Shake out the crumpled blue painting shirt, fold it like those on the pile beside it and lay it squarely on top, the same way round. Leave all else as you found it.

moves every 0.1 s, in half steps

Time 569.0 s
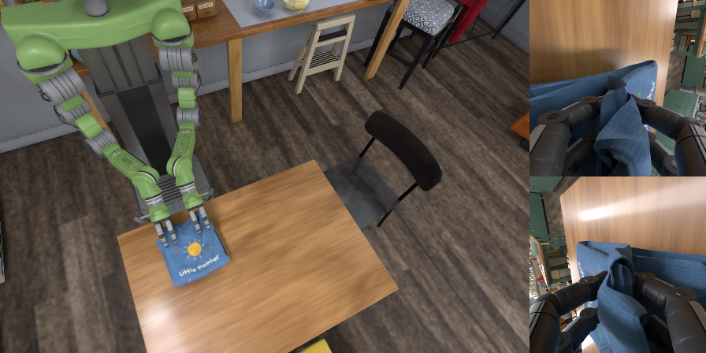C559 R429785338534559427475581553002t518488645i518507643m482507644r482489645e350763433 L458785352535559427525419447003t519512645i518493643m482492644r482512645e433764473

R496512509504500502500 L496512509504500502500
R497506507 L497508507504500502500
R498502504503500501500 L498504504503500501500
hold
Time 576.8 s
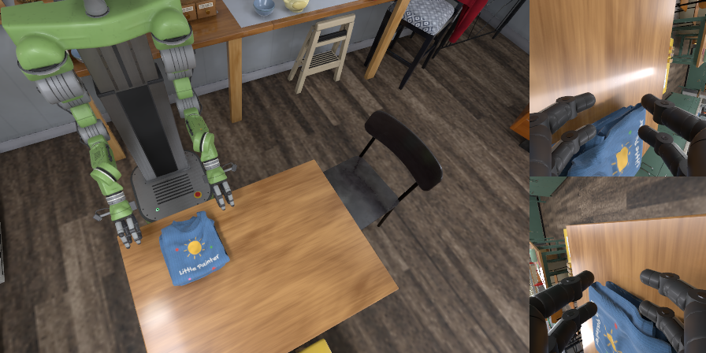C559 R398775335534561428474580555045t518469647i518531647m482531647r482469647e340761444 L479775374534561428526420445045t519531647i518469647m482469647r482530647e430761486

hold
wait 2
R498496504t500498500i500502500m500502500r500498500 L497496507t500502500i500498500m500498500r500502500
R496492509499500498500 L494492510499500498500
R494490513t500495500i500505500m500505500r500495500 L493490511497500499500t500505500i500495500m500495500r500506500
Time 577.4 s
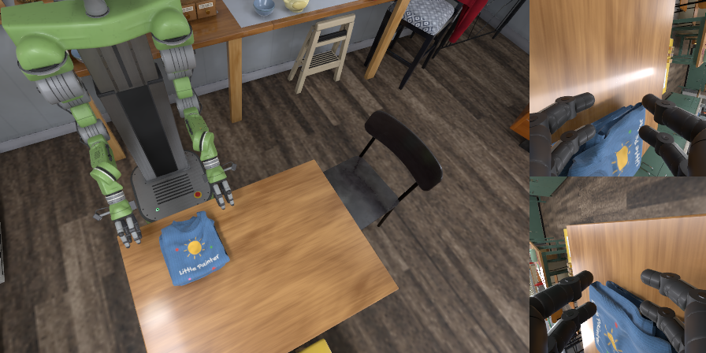C559 R398774336534560428474580555048t518468647i518532647m482532647r482468647e340761444 L478774375534560428526420446048t519532647i518468647m482468647r482532647e430761488

R494488513497500499500t500498500i500502500m500502500r500498500 L493490511497500499500t500502500i500498500m500498500r500502500
R494488513496500498500t500494500i500507500m500506500r500493500 L494488513497500499500t500506500i500493500m500494500r500507500
R495488515496500498500t500498500i500502500m500502500r500498500 L492488514497500499500t500502500i500498500m500498500r500502500
R493486516497500499500t500493500i500507500m500507500r500493500 L492486514496500498500t500507500i500493500m500493500r500507500
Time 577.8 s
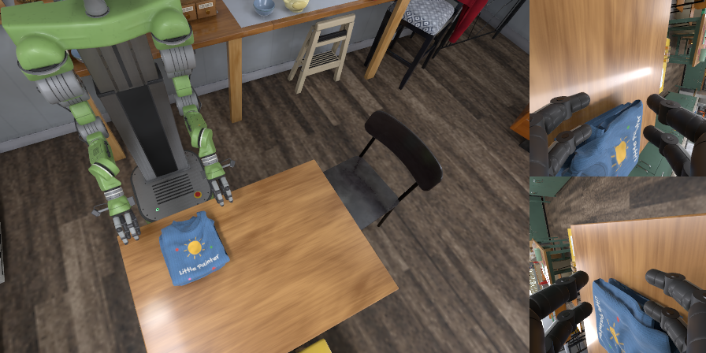C559 R397772339535558427475581553058t518463647i518537647m482536647r482463647e338761447 L477772377535559427526419447058t519537647i518463647m482464647r482537647e429761490

R493486516497500499500t500498500i500502500m500502500r500498500 L492486514t500502500i500498500m500498500r500502500
R493486516497500499500t500493500i500507500m500507500r500493500 L491486517497500499500t500507500i500493500m500493500r500507500
R491486517496500498500t500498500i500503500m500503500r500497500 L491486517497500499500t500502500i500497500m500497500r500502500
R492484518496500498500t500493500i500508500m500508500r500492500 L490486518496500498500t500507500i500492500m500492500r500507500
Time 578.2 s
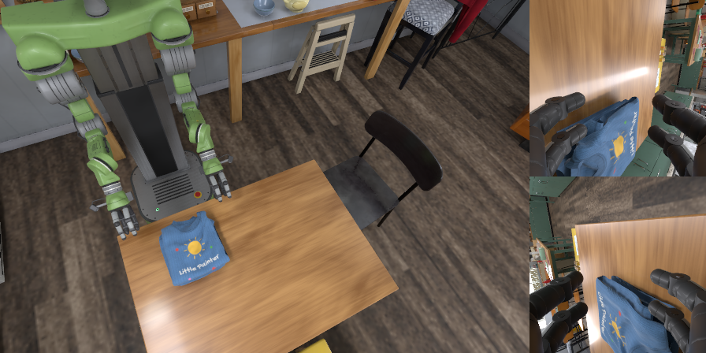C559 R396769342535556425476583551069t518457647i518542647m482542647r482458647e336760451 L475769380535557426525418449069t519543647i518458647m482458647r482542647e427760494

R492484518496500498500t500498500i500503500m500503500r500497500 L490484518496500498500t500502500i500497500m500497500r500503500
R492484518t500493500i500507500m500508500r500493500 L490484518496500498500t500507500i500493500m500492500r500508500
R492484518497500499500t500497500i500503500m500503500r500497500 L491484517496500498500t500503500i500497500m500497500r500503500
R492484518495500499500t500493500i500508500m500508500r500492500 L490484518497500499500t500508500i500492500m500492500r500508500
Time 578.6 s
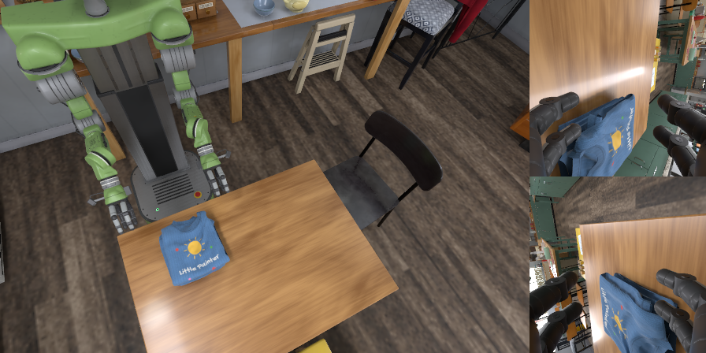C559 R394766346536554424477584549080t518451647i518548647m482548647r482452647e334759454 L473766384536554424523416451080t519548647i518452647m482452647r482548647e426759499

R492484518t500498500i500503500m500503500r500497500 L490482518496500498500t500503499i500497499m500497499r500503499
R492484518496500498500t500493499i500507499m500507499r500492499 L490484518496500498500t500507499i500493499m500493499r500508499
R492484518496500498500t500498499i500502499m500502499r500498499 L491486517496500498500t500501500i500498500m500498500r500502500
R492486518496500498500t500493500i500507500m500507500r500493500e489500516 L491484517496500500500t500506500i500493500m500493500r500507500e495500519
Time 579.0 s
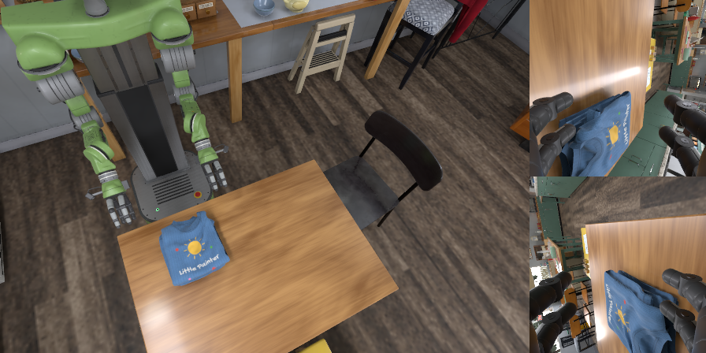C559 R392762350537551423478586547092t518446646i518554647m482554647r482446647e331758459 L471762387537552423522414453092t519555646i518446647m482446647r482554646e425758504

R492484518t500499500i500501500m500501500r500499500 L491484517496500500500t500500501i500499500m500499500r500501500
R491486517497500499500t500495500i500506500m500506500r500494500 L490486515496500498500t500505500i500495500m500495500r500505500
R493486516495500499500t500499500i500501500m500501500r500499500 L490484515t500501500i500499500m500499500r500501500
R493486516t500494500i500507500m500507500r500494500 L491486517497500499500t500507500i500493500m500493500r500507500
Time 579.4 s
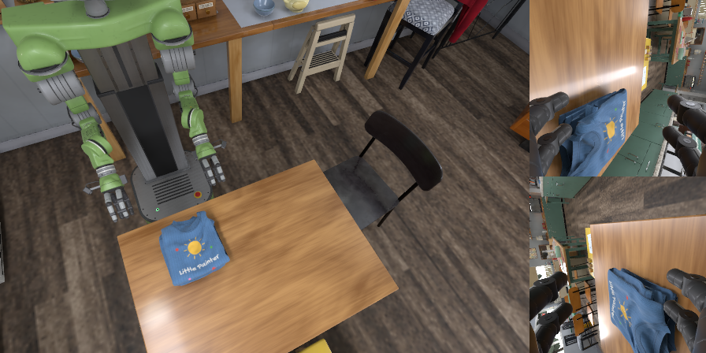C559 R391759353537549421479587544101t518442647i518558647m482558647r482442647e328757462 L469759391538549421521413456100t519558647i518442647m482442647r482558647e424757508

R493486516497500499500t500499500i500501500m500501500r500499500 L492488514497500499500t500501500i500498500m500498500r500502500
R495488515497500499500t500494500i500506500m500506500r500494500 L492488514496500498500t500506500i500493500m500494500r500506500
R495488515t500499500i500501500m500501500r500498500 L494488513t500501500i500498500m500499500r500501500
R495490512497500499500t500493500i500507500m500507500r500493500 L493490511497500499500t500507500i500493500m500493500r500507500
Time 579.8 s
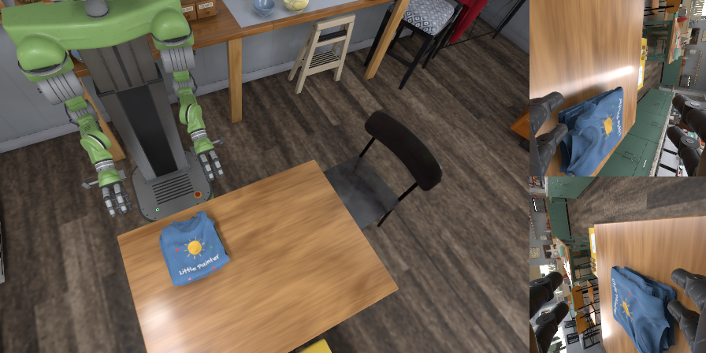C559 R389756357537547420479588543110t518437647i518563647m482563647r482437647e325756465 L467756394538547420520412458111t519563647i518436647m482437647r482563647e423756512

R494490510496500498500t500499500i500502500m500501500r500499500 L493490511497500499500t500501500i500499500m500498500r500502500
R496492509t500494500i500506500m500506500r500494500 L494490510t500506500i500494500m500494500r500506500
R496492509t500494501i500508500m500508500r500492500 L495494508499500498500t500507500i500492500m500492500r500508500
Rt500493500 L498496504t500507500
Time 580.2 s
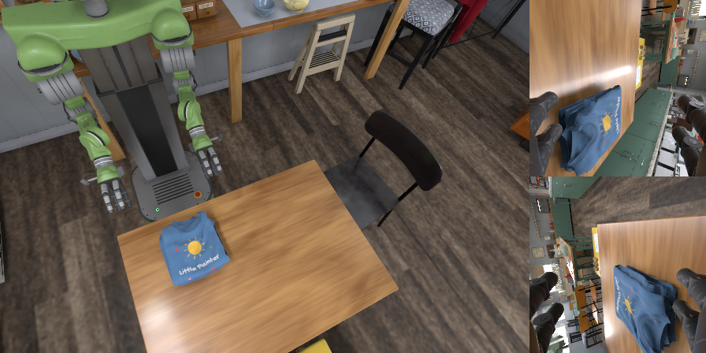C559 R388754359538546419480589541124t518430647i518570647m482570647r482430647e323755467 L466754396538546420520411459124t519570647i518429647m482430647r482570647e423755515

Rt500496500 Lt500504500
Re508530493 Le502528487
Re508530493
Li500501500
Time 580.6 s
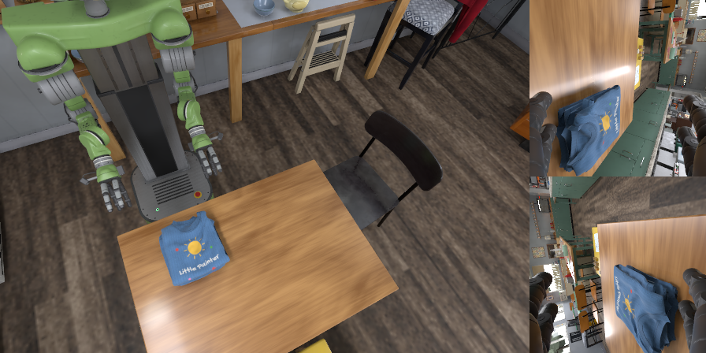C559 R388754359538546420480589541126t518426647i518574647m482574647r482426647e323757467 L466754396539545419519411459126t519574647i518425647m482426647r482574647e423758514

hold
R500498500
Re503514498
hold
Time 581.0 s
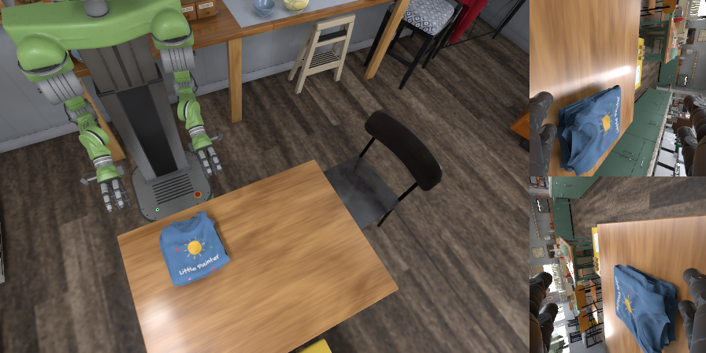C559 R388754359538545419480589541126t518426647i518574647m482574647r482426647e324757466 L466754396539545420520411459126t519574647i518426647m482426647r482574647e423758514

L502502499
hold
L500500500
hold
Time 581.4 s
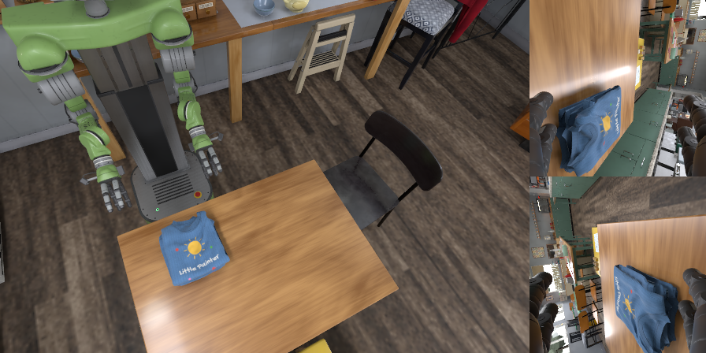C559 R388754359538546419480589541126t518426647i518574647m482574647r482426647e324758466 L466754396538545420520411459126t519574647i518426647m482426647r482574647e423758514

hold
hold
hold
hold
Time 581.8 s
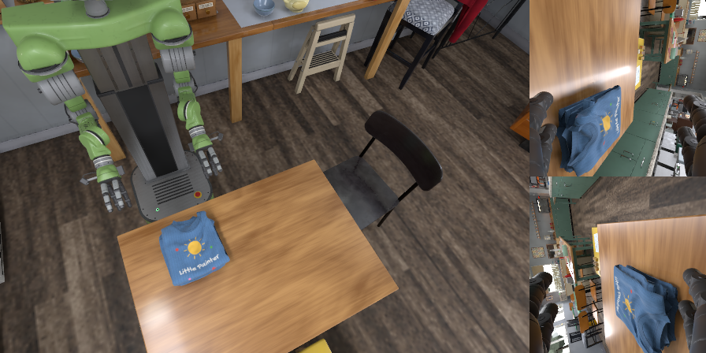C559 R388754359538546420480589541126t518426647i518574647m482574647r482426647e324758466 L466754396538545420520411459126t519574647i518426647m482426647r482574647e423758514

hold
hold
hold
hold
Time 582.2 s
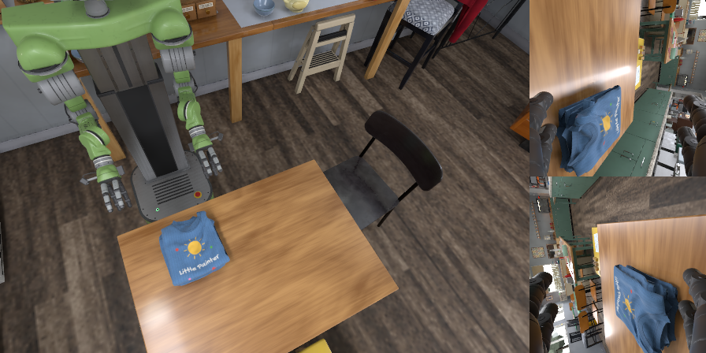C559 R388754359538546420480589541126t518426647i518574647m482574647r482426647e324758466 L466754396538545420520411459126t519574647i518426647m482426647r482574647e423758514

done
